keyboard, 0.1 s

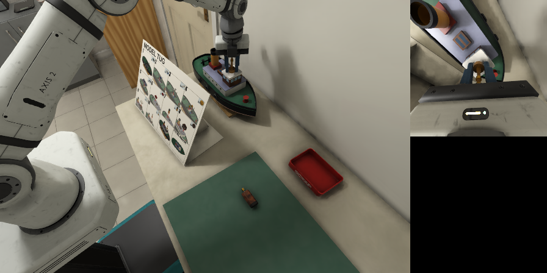R 52 497 651, 0 100 0, 100 0 -7, 24. Base. Camera 675, -8 82 57, 99 10 0

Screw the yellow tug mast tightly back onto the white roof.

> e1 z15
